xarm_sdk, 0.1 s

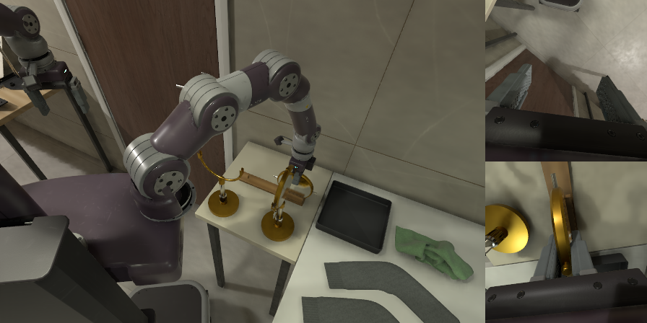R 280 -572 111, -1 0 -100, 83 -55 -1, 18. L 338 91 419, 0 0 -100, 0 100 0, 94. Base. Camera -332 -322 891, 67 -7 -74, -10 -100 0
right.set_servo_cartesian([279.9, -572.1, 111.1, -179.6, 0.1, 56.4])
right.set_gripper_position(167)
left.set_servo_cartesian([337.9, 91.4, 418.8, 180.0, 0.0, 180.0])
left.set_gripper_position(850)
base.move(0.0, 0.0, 0.0)

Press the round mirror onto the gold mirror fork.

right.set_servo_cartesian([279.7, -572.9, 110.9, -179.6, 0.1, 56.4])
right.set_gripper_position(4)
left.set_servo_cartesian([338.0, 91.3, 418.8, 180.0, 0.0, 180.0])
